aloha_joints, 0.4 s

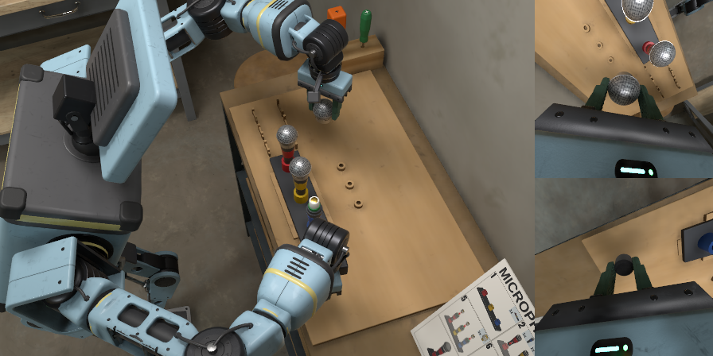R joints 133 41 -110 97 101 -81 50, 532 -230 97, 0 -1 -100, -5 100 -1, 30. L joints 135 22 -93 69 -76 100 -81, 593 146 236, 0 0 -100, -78 62 0, 50. Torso joints 406. Base. Camera 430 -739 1291, 1 56 -83, 99 -11 -6
[2.351, 0.384, -1.620, 1.202, -1.327, 1.740, -1.408, 0.45, 2.323, 0.718, -1.920, 1.689, 1.764, -1.405, 0.867, 0.27, 0.406, 0.000, 0.000, 0.000]

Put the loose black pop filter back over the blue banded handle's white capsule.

[2.354, 0.384, -1.619, 1.202, -1.326, 1.742, -1.408, 0.36, 2.381, 0.593, -1.850, 1.608, 1.846, -1.491, 0.904, 0.00, 0.405, 0.000, 0.000, 0.000]
